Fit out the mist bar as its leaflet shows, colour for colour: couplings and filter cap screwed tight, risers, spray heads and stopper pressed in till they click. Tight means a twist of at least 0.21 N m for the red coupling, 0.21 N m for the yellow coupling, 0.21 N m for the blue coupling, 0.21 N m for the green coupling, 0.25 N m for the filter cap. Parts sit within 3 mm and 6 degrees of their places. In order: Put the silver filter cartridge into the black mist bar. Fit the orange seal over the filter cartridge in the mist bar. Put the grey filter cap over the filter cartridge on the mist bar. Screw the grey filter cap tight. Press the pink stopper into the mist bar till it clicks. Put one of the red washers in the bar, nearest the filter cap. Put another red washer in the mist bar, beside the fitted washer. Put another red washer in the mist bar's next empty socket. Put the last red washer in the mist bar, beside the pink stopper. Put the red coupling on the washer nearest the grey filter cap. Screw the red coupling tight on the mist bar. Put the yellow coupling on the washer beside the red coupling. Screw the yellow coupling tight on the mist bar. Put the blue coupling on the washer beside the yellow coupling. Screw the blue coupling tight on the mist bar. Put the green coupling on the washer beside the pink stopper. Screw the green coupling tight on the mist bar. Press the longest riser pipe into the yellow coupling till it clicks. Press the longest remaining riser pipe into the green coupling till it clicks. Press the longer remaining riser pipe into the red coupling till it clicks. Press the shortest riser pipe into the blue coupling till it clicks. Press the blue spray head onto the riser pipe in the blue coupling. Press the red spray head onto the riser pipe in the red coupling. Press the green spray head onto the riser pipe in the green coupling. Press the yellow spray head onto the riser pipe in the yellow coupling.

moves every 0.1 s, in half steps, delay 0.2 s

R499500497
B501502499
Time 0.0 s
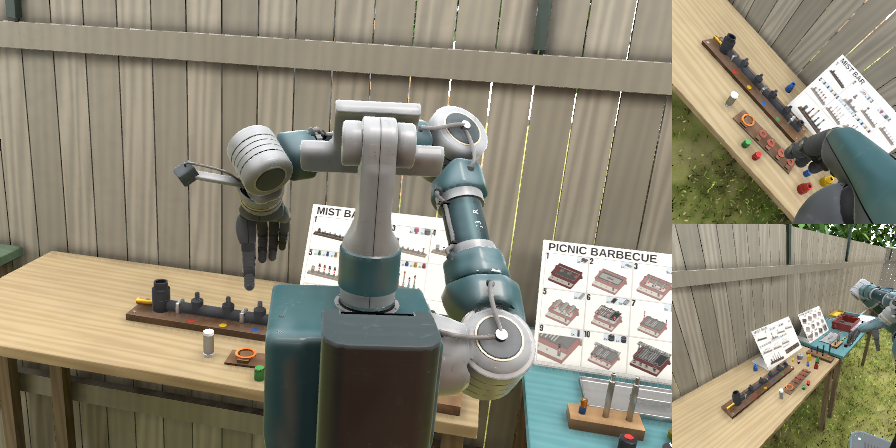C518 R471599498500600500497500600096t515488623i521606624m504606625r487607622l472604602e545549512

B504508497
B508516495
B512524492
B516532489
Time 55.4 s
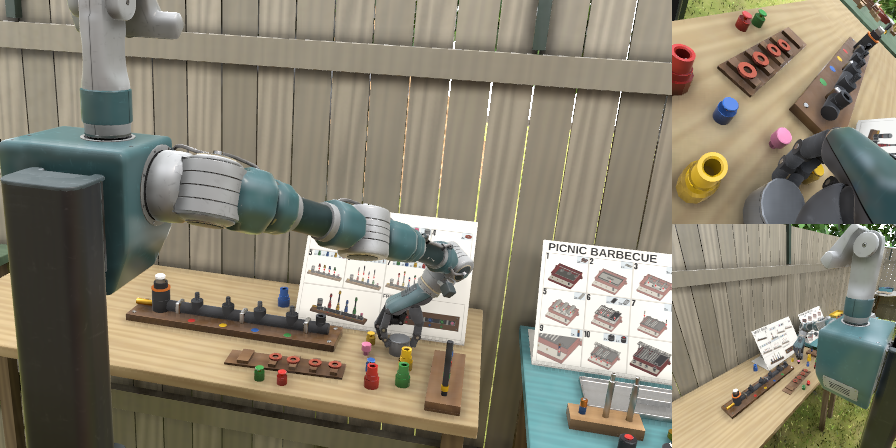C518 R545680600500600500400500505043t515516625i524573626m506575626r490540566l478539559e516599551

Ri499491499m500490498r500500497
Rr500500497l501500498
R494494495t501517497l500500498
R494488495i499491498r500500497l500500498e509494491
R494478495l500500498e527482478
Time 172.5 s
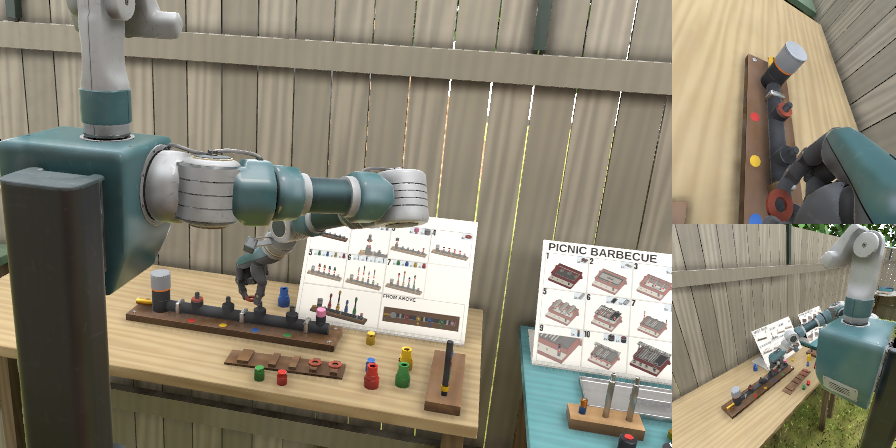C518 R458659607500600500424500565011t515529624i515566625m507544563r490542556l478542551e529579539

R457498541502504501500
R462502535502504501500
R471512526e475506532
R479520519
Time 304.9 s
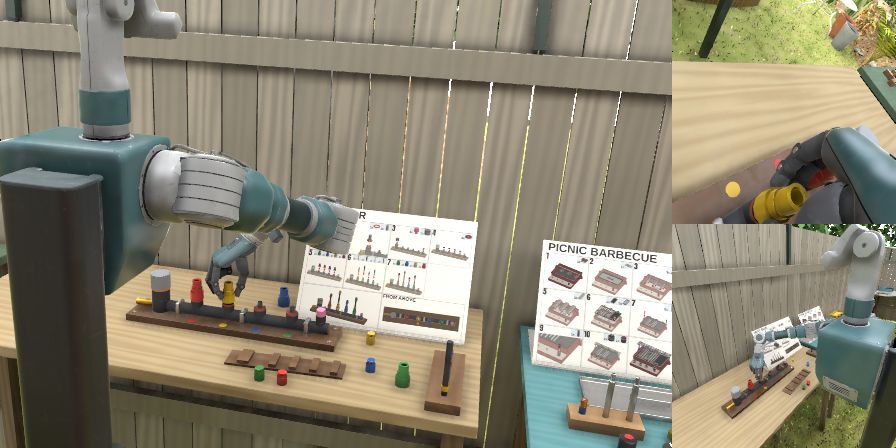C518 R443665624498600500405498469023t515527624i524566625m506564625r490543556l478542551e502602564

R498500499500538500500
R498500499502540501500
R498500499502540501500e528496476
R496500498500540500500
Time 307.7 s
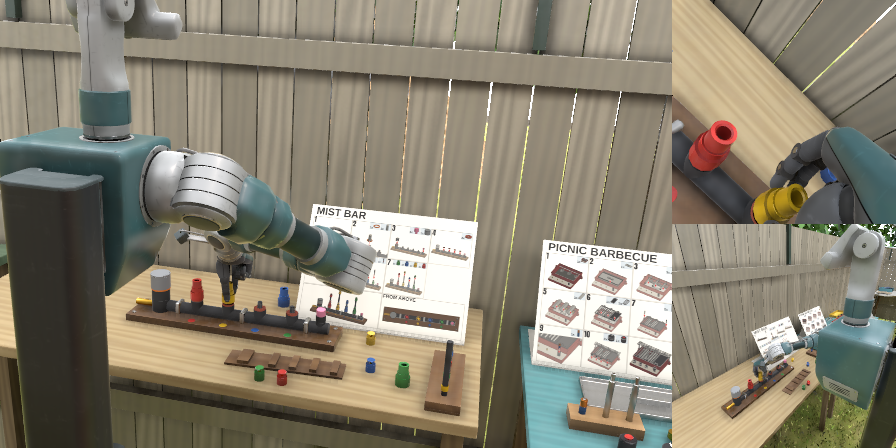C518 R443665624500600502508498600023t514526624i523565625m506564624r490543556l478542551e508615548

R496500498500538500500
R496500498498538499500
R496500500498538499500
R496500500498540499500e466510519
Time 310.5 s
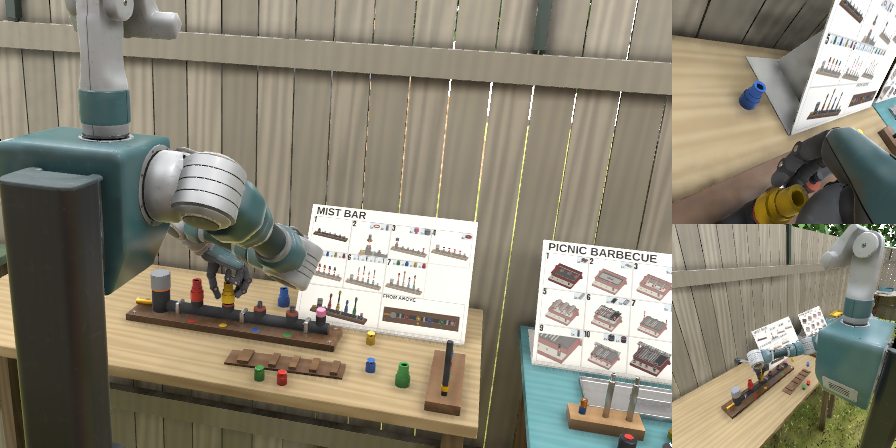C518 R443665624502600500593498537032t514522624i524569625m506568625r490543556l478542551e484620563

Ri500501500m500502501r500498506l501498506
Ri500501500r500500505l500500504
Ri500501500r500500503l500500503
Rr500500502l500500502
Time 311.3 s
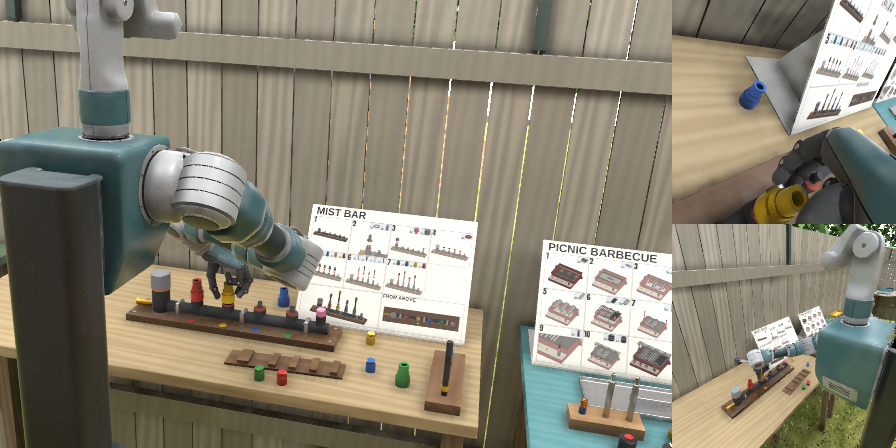C518 R443665624502600500593498538036t515521624i524572625m506572626r490541564l478540558e484620563

R500500496501440503500r500499502l501499501e558480482
R498498499499424502500e572470478
R498500499500412500500e577464472
R498498499500406500500e578460465
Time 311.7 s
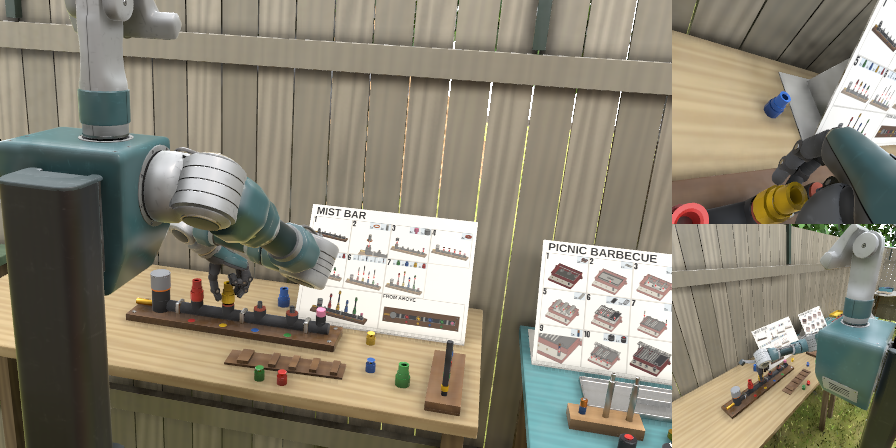C518 R443665623500600500575500566036t515521624i524572625m506572626r490540566l479539559e491618560

R497498496500404500500e575456462
R496498498501404503500e568454463
R496498498501404503500e560450470
R498498499499402502500
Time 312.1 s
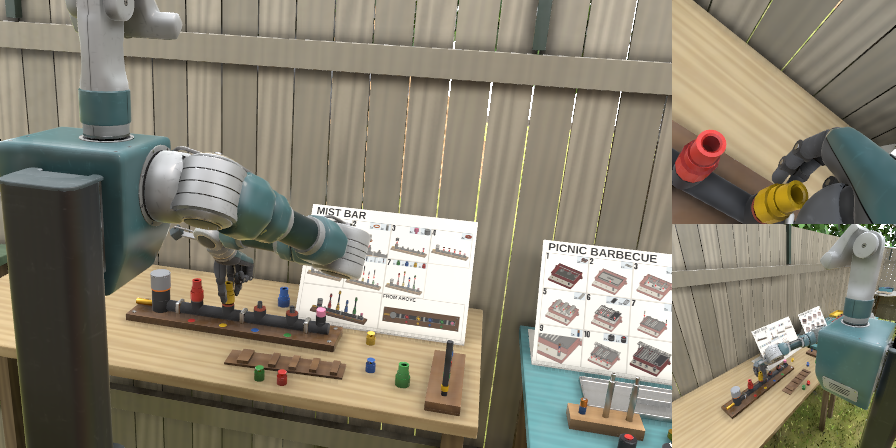C518 R443665623501600499518500598036t515521624i524572625m506572626r490540566l479539560e507610554

R498498499499402502500
R497498501501410503500e521432511
R499498502501422503500
R501496503502432501500
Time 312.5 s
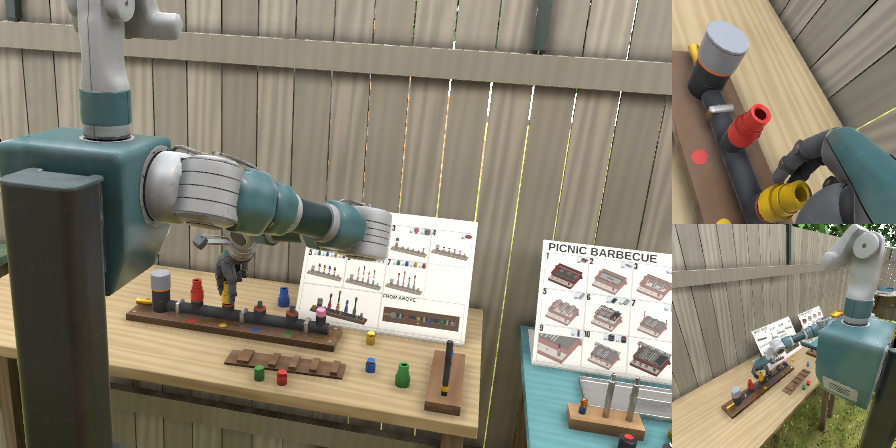C518 R443666623501600499451501587036t515521624i524572625m506572626r490540566l479539560e516600550

R499498502500434500500
R497498501499432502500
R496498500499430502500
R496498498501422503500
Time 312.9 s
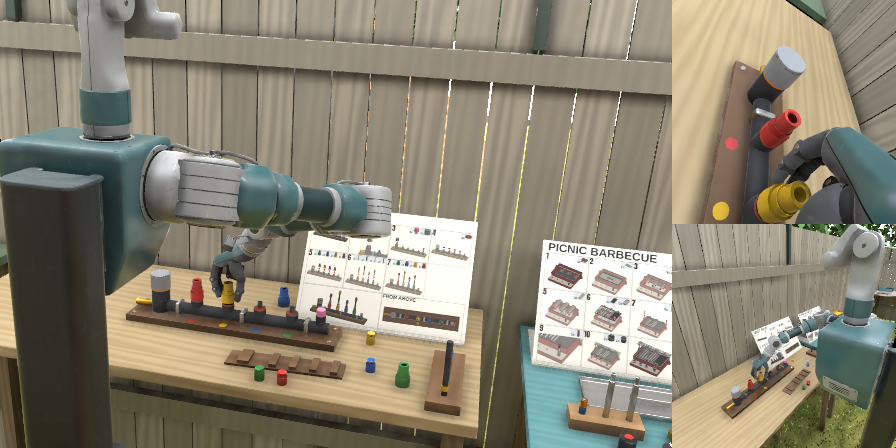C518 R444666623501600500415501553036t515521624i524572625m506572626r490540566l479539560e517590554

R496498498502410501500
R496498498500404500500
R495500497500402500500
R496500498500402500500
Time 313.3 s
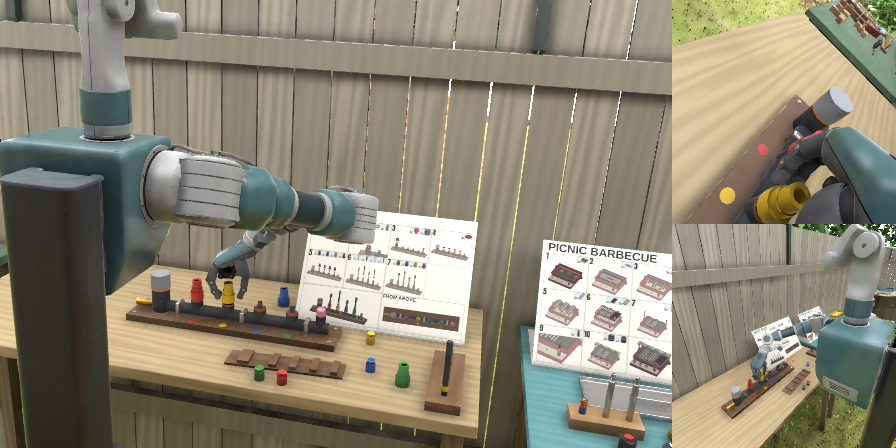C518 R444665623500600500400500497036t515521624i524572625m506572626r490540566l479539560e510595559

R496500498501402498500e416492561
R498498499499404497500e410486558
R499498497499404497500e412486550
R499498497499420497500e426488536
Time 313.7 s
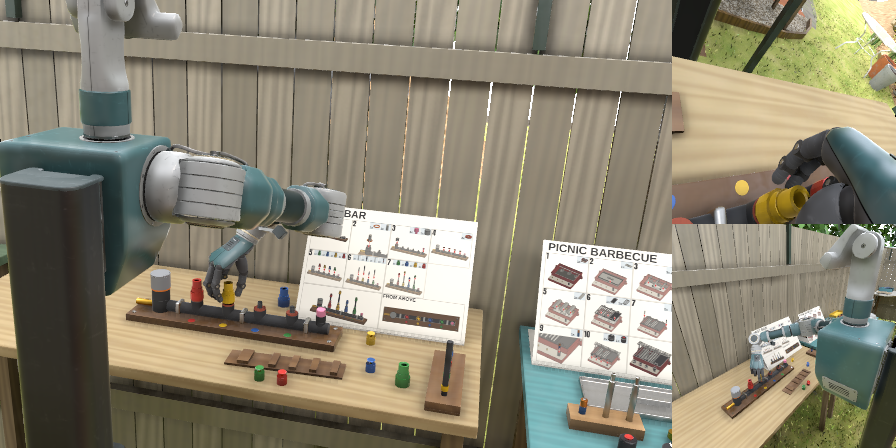C518 R443666623499600500425499434036t515521624i524572625m506572626r490540566l479539560e495596571

R499498497502440496500
R501498498502466496500
hold
hold
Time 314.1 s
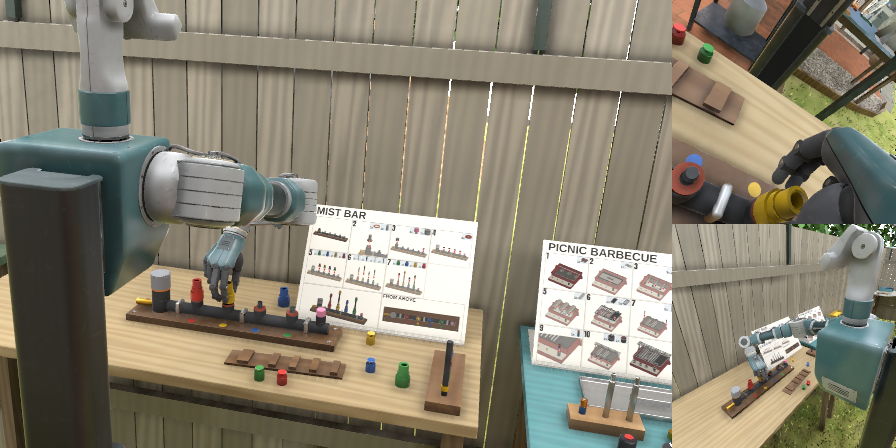C518 R443665623499600500467500406036t515521624i524572625m506572626r490540566l479539560e482594578

hold
Rt500501500i500498500m500498500
Rt500505500i500495500m500494500
hold
Rt500504500i500495500m500494500
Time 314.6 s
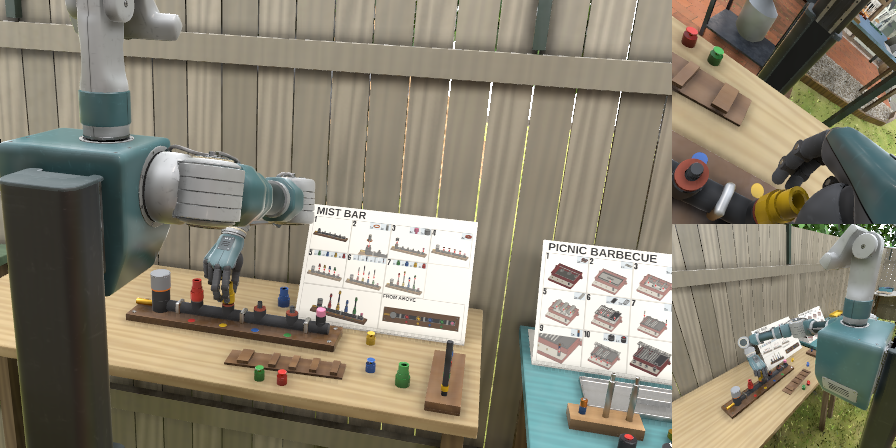C518 R443665623500600500469500405036t515521624i524572625m506572626r490540566l479539560e480594579

Rt500499500i500495500m500494500
Ri500495500m500499500
Ri500495500
Rt500503500i500499500m500497499
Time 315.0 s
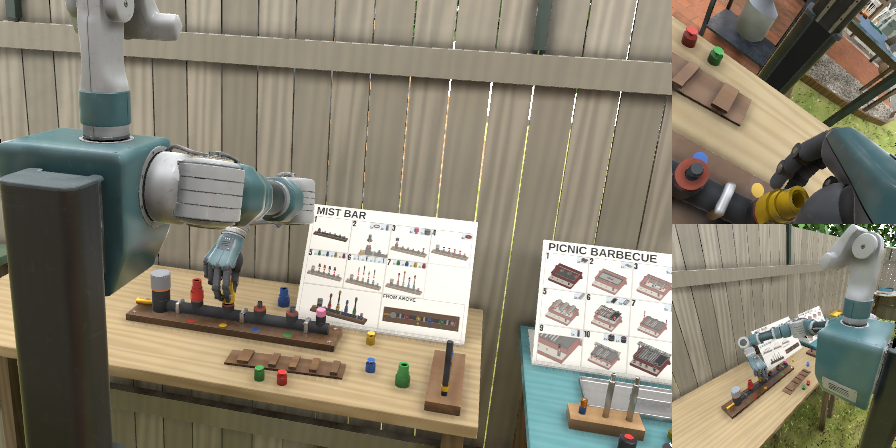C518 R443665623500600500469500405027t515524624i524566625m506566626r490540566l479539560e480594579

Rt501513497i499495498m500492497r500501498l500501498
Rt502520495i499492497m500489496r500500497l500500497
Ri499491497l501500497
Ri499491497m500489496r500500497l501500497
R499498497500504500500r500500497
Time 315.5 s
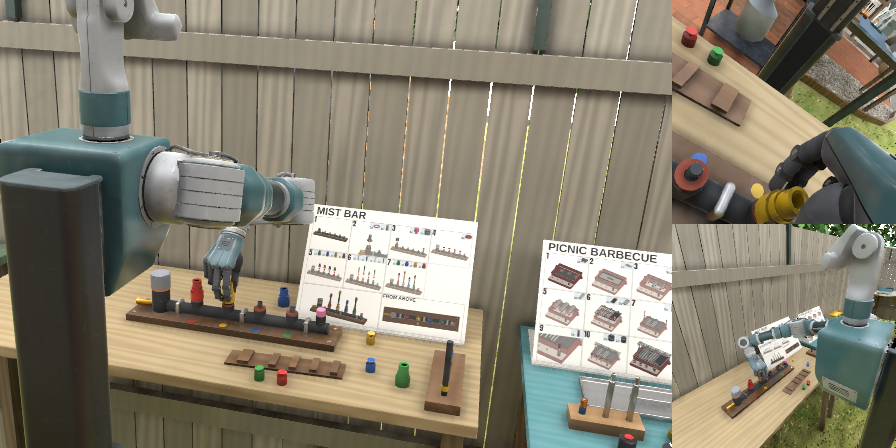C518 R443665623500600500469500405024t515525624i524563625m506565626r490540565l479539558e480594579

R499498497500510500500l500500498
R498498499500518500500r500500497l500500498
R498498499500524500500
R498498499500532500500t502519495r500501497l500501498
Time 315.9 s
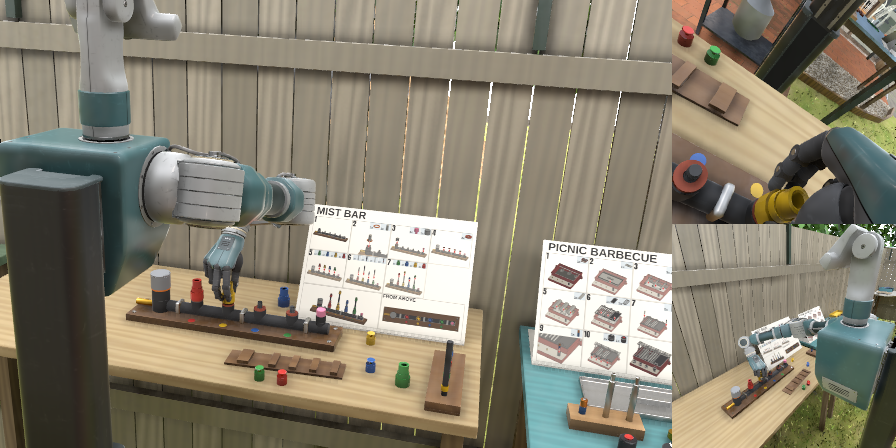C518 R443665623500600500466500406023t515525624i524562625m506564626r490540561l479539555e481594579

R498498499500536500500t503521494i498490497m499487495r500501497l500501498
R499498497500540500500t503523494i498489497
R497498496500540500500t504525492i497488496m499485494r500501498l500501499
R497498496500540500500l500501499e533500483
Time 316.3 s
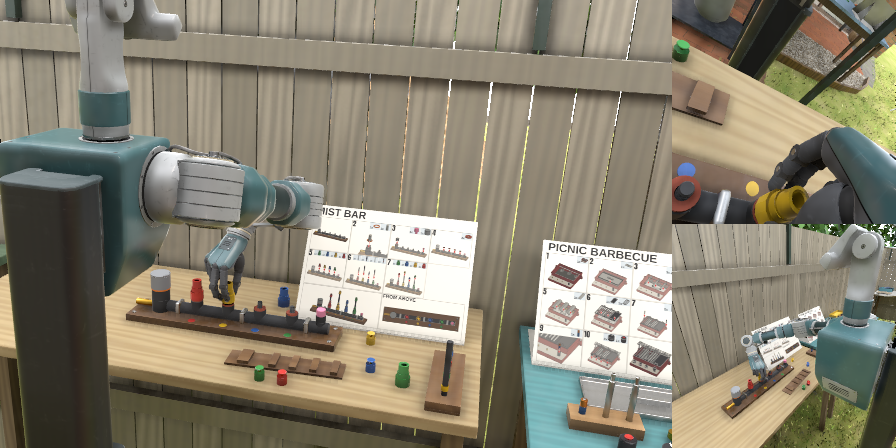C518 R443665623500600500447499415023t514525624i524563625m506565626r490541558l479540553e486595576

R497498496501540498500r500501499
R496498498501540498500r499501499l500501499
R498498499500540500500
R499498497502540501500
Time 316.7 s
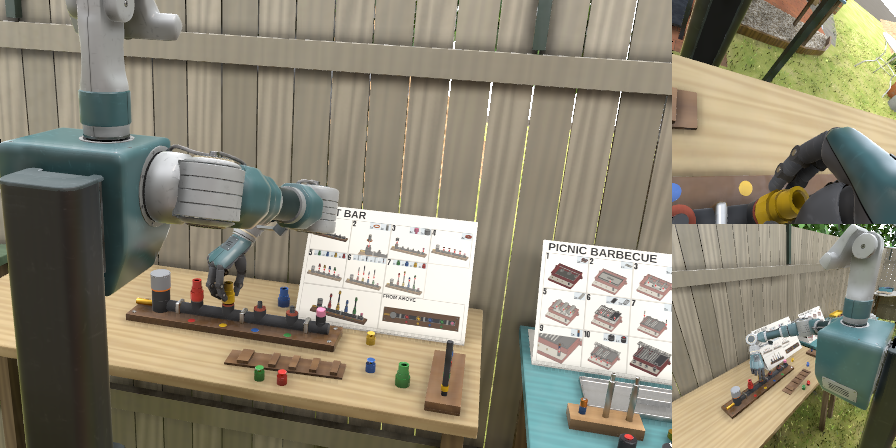C518 R443665623500600500425500434023t514525624i524562625m505564626r490541557l479541551e493596573

R499498497502540501500t503522493i498489496m500487494r500501500
R497498496500540500500t503525492i498488496m500486494
R497498496500540500500e529496479
R498498499500540500500
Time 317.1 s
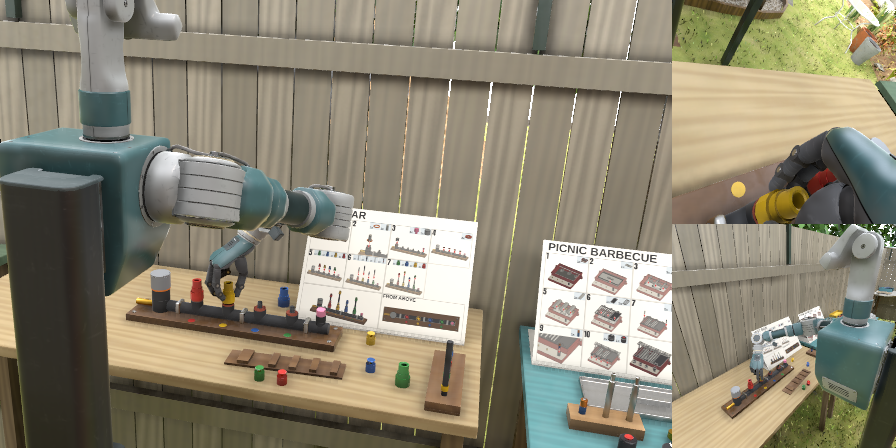C518 R443665623500600500409500457023t514526624i524563625m505564626r490542556l478542551e500597568

R499498497500540500500
R499498497500540500500
R499498497501538498500
R497498496501538498500
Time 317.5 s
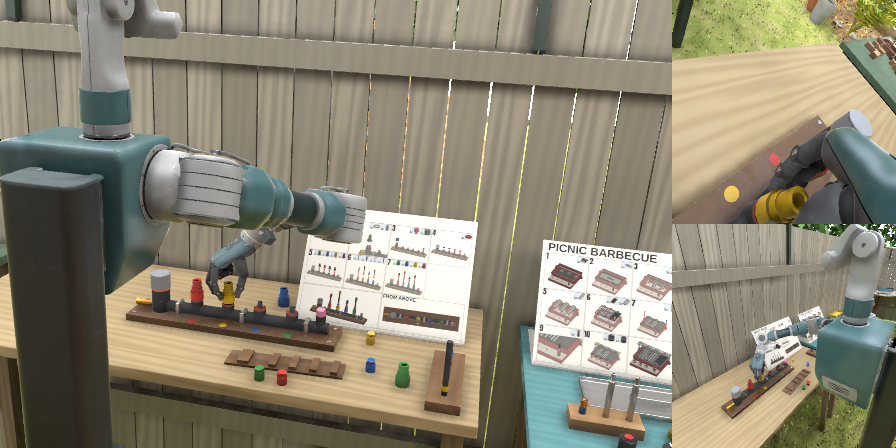C518 R443665623500600499401500485023t514526624i524562625m505564626r490543556l478542551e506596563

R499498497500540500500e525490481
R499498497500540500500
R497498496501540498500
R497498496501540498500
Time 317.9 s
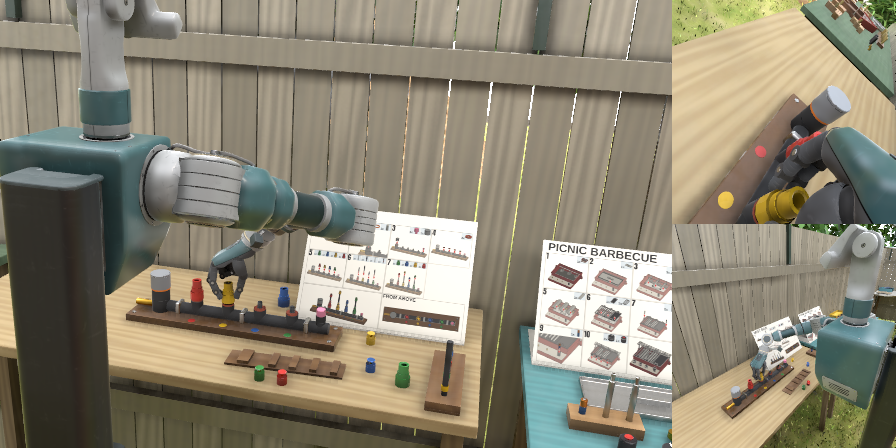C518 R443665623500600500401500513023t514526624i524563625m505564626r490543556l478542551e511596558

R497498496500540500500
R499498497500540500500
R497498496500540500500
R497498496501540498500t505524492m500485493
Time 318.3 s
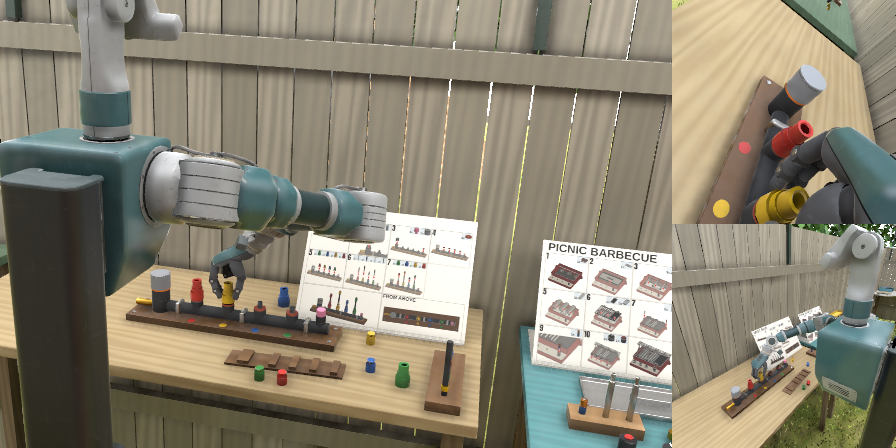C518 R443665623500600500409500541022t514526624i524563625m505564626r490543556l478542551e515593555

R497498496501540498500
R497498496501538498500e504496496
R497498496500538500500
R497498496500540500500
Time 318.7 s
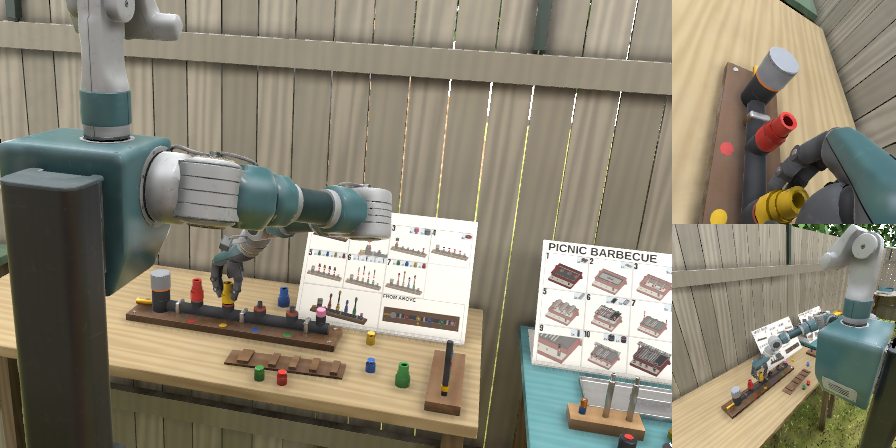C518 R443665623500600500424500565022t514526624i524563625m506564626r490543556l478542551e517591554

R497498496501540498500
R497498496499540497500
R497498496498540499500
R497498496500540500500
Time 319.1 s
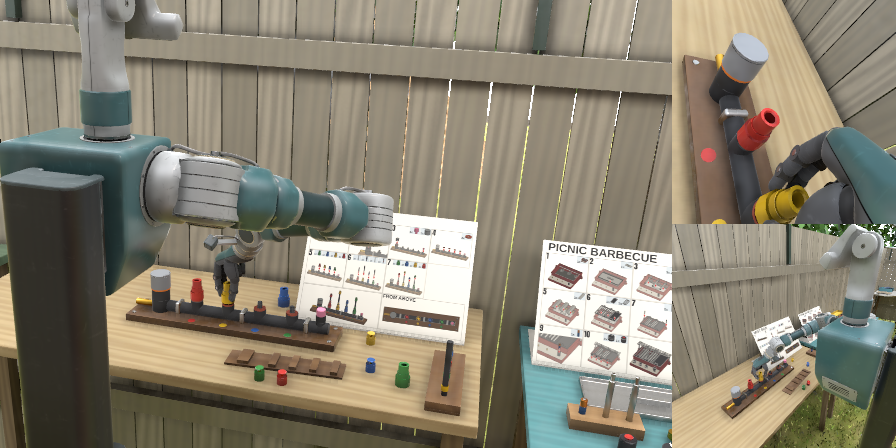C518 R443665624499600500445499583022t515526624i524563625m506564626r490543556l478542551e518594552

R497500496501540498500
R497500496499540497500
R497498496499540497500e482518509
R497498496499540497500e481516511
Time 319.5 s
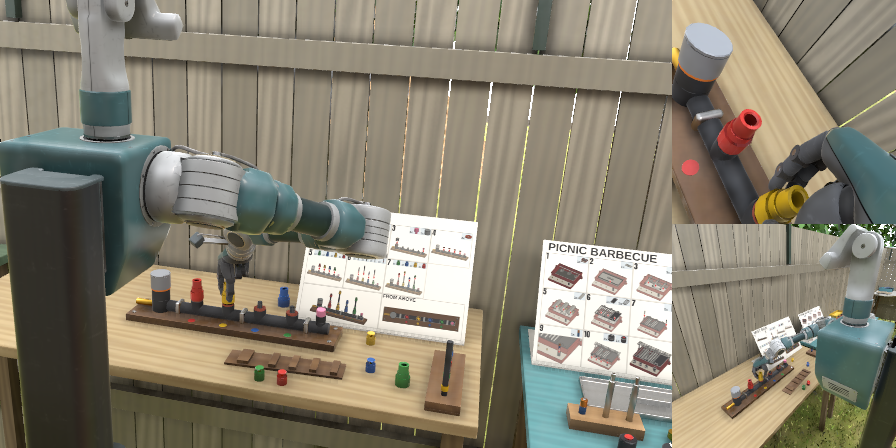C518 R443665624499600500470499595022t515526624i524563625m506564626r490543556l478542551e516600551

R496498496501540498500e480518512
R496498496500540500500
R496498496498540499500
R496498496498540499500
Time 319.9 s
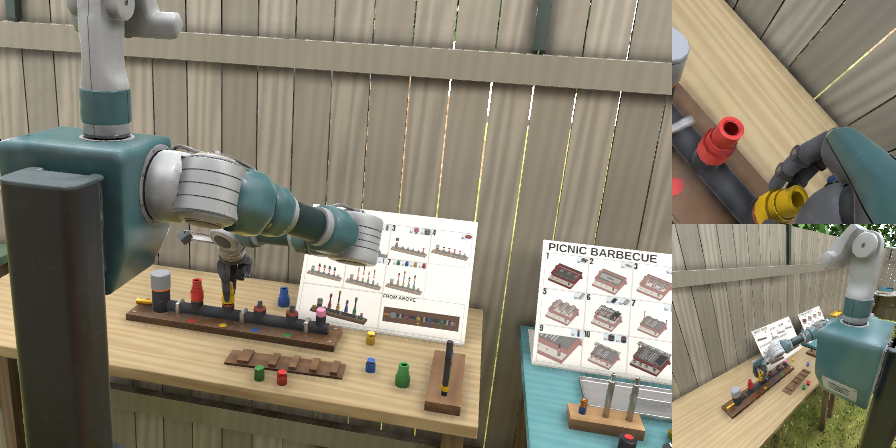C518 R443665624500600500498500600022t515526624i524563625m506564626r490543556l478542551e512604553

R496498496499540497500
R496498496499540497500
R496498496498540499500e468514520
R496498496498540499500e469512518
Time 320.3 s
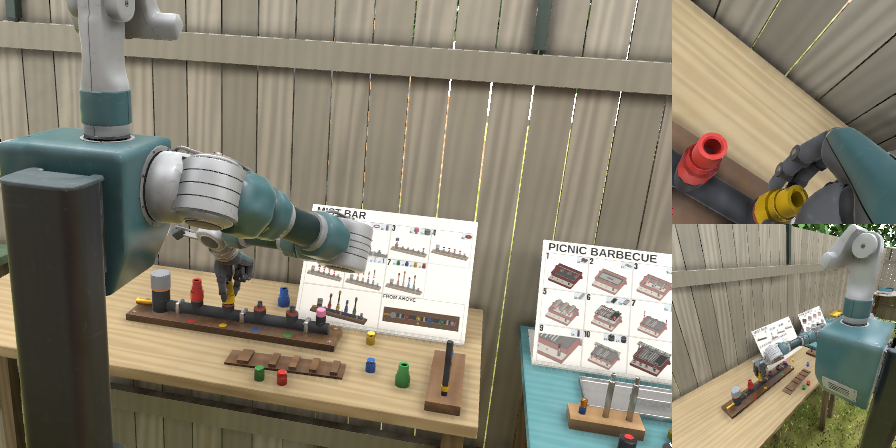C518 R443665624499600500527500596022t516526624i524563625m506564626r490543556l478542551e507608555

R496498496498540499500e469514518
R496498496499540497500t501523492e467516517
R496498496499540497500e465516516
R495498497498540499500e465514516
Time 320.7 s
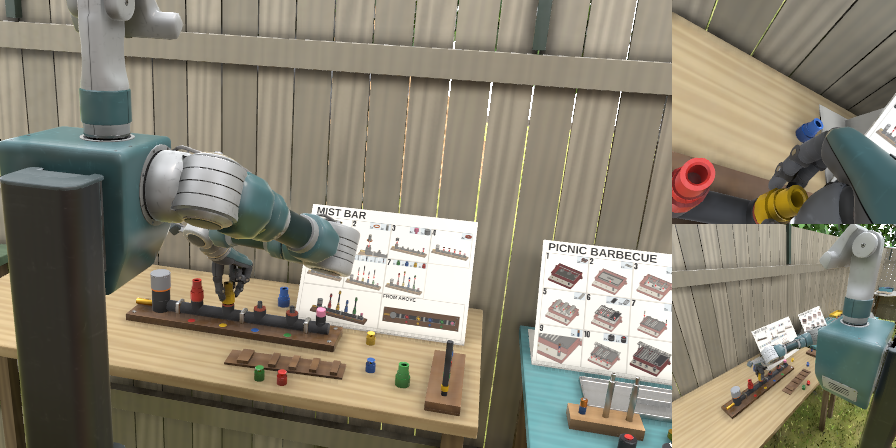C518 R443665624499600500553500585022t516526624i524563625m506564626r490543556l478542551e501611559

R497498496500540500500
R496498496500538500500
R496498496498538499500
R495498497498536499500
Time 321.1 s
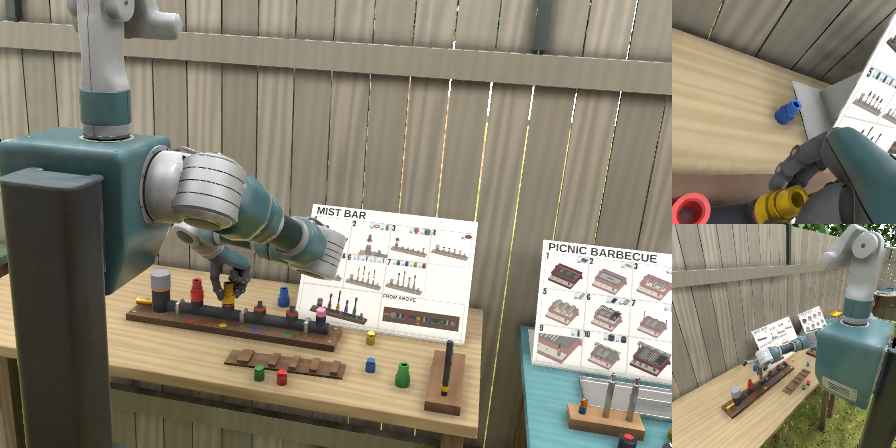C518 R443665624499600500575500566022t515526624i524563625m506564626r490543556l478542551e494614562

R495498497498532499500
R496498496498526499500
R496498496498518499500
R495498497500510500500
